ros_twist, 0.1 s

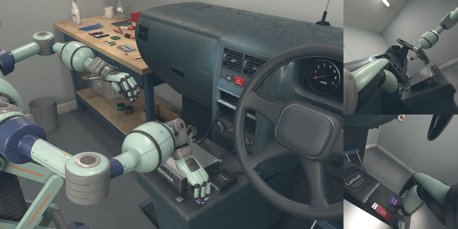R 479 -566 28, -1 1 -100, 1 -100 -1, 17, tips 15 24 124, 16 70 125, 6 43 74, -10 40 66. L 521 -116 175, 19 -58 -79, -24 75 -61, 0, tips 14 -45 123, 22 -52 126, 4 -50 125, -12 -51 122. Camera 0 -1102 713, 51 71 -49, 80 -60 -2

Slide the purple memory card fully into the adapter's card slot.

right_twist: {linear: {x: 0.011, y: -0.007, z: -0.028}, angular: {x: 0.00, y: 0.00, z: 0.00}}
right_gripper: {position: 0.018}
right_thumb: {thumb_x: 0.000, thumb_y: 0.000, thumb_z: 0.000}
right_index: {index_x: 0.000, index_y: 0.000, index_z: 0.000}
right_middle: {middle_x: 0.000, middle_y: 0.000, middle_z: 0.000}
right_ring: {ring_x: 0.000, ring_y: 0.000, ring_z: 0.000}
left_twist: {linear: {x: 0.000, y: 0.000, z: 0.000}, angular: {x: 0.00, y: 0.00, z: 0.00}}
left_gripper: {position: 0.000}
left_thumb: {thumb_x: 0.000, thumb_y: 0.000, thumb_z: 0.000}
left_index: {index_x: 0.000, index_y: 0.000, index_z: 0.000}
left_middle: {middle_x: 0.000, middle_y: 0.000, middle_z: 0.000}
left_ring: {ring_x: 0.000, ring_y: 0.000, ring_z: 0.000}
